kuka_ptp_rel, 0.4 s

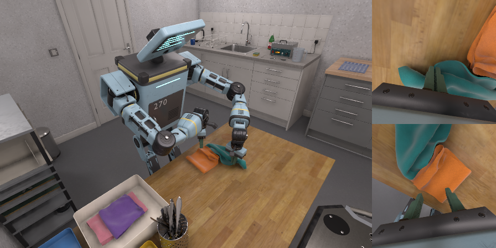R joints 73 -1 -92 102 60 -95 56, 277 87 869, 0 0 -100, 71 -70 0, 55. L joints 83 27 -101 80 78 -69 -32, 474 160 784, -7 0 -100, -100 -3 7, 3. Torso joints 493. Base. Camera 930 -661 1651, -61 58 -54, 71 70 -4

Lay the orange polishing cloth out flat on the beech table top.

L: PTP_REL {A1 0.93, A2 1.44, A3 0.49, A4 0.45, A5 -1.43, A6 0.41, A7 1.55}
L: GRIP(5.2)
